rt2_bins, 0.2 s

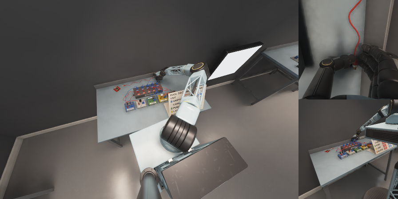R 873 -305 865, 48 12 -87, 87 -16 46, 13, tips 0 10 163, 30 46 178, 0 47 178, -30 47 178. Camera 4 175 1902, 49 -21 -85, -40 -92 0

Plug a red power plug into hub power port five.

0 127 119 127 119 123 135 232 128 128 128 128 128 128 128 128 128 128 128 128
